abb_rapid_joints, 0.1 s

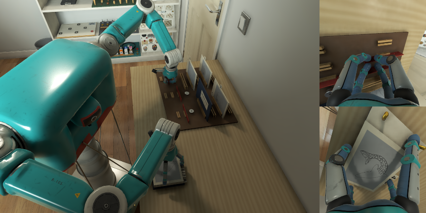R joints 81 21 -75 89 79 -88 68, 422 -3 799, 0 -2 -100, 96 27 -1, 117, tips 0 -66 123, 90 0 114, 0 64 123, -85 0 116. L joints 44 99 -65 128 77 -82 29, 277 495 796, -17 30 -94, -94 24 25, 15, tips 0 14 123, 14 0 123, 0 -15 123, -14 0 124. Torso joints 362. Base. Camera 526 -369 1549, -22 64 -74, 94 33 0
T_ROB_R: MoveAbsJ [81.0,20.8,-74.6,89.1,79.2,-87.9,67.8], vmax, fine, tool0;
T_ROB_R: g_MoveTo 117.1;
T_ROB_R: Set_thumb [0.0,-66.2,123.5];
T_ROB_R: Set_index [89.9,0.0,114.0];
T_ROB_R: Set_middle [0.0,64.3,123.2];
T_ROB_R: Set_ring [-85.2,0.0,116.2];
T_ROB_L: MoveAbsJ [44.5,99.2,-65.2,127.7,77.4,-82.4,28.7], vmax, fine, tool0;
T_ROB_L: g_MoveTo 15.0;
T_ROB_L: Set_thumb [0.0,13.9,123.3];
T_ROB_L: Set_index [14.4,0.0,123.1];
T_ROB_L: Set_middle [0.0,-14.6,123.1];
T_ROB_L: Set_ring [-14.3,0.0,123.6];
Set_torso [361.6];
Set_base [0.0,0.0,0.0];

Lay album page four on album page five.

T_ROB_R: MoveAbsJ [81.5,21.0,-74.2,89.4,79.6,-88.5,68.0], vmax, fine, tool0;
T_ROB_R: g_MoveTo 124.9;
T_ROB_R: Set_thumb [0.0,-70.2,123.5];
T_ROB_R: Set_index [90.4,0.0,114.0];
T_ROB_R: Set_middle [0.0,69.3,123.2];
T_ROB_R: Set_ring [-84.9,0.0,116.4];
T_ROB_L: MoveAbsJ [44.2,98.7,-65.4,127.3,76.8,-82.0,28.9], vmax, fine, tool0;
T_ROB_L: g_MoveTo 6.5;
T_ROB_L: Set_thumb [0.0,8.9,123.3];
T_ROB_L: Set_index [9.4,0.0,123.1];
T_ROB_L: Set_middle [0.0,-9.6,123.1];
T_ROB_L: Set_ring [-8.3,0.0,123.6];
Set_base [-0.1,0.0,0.0];
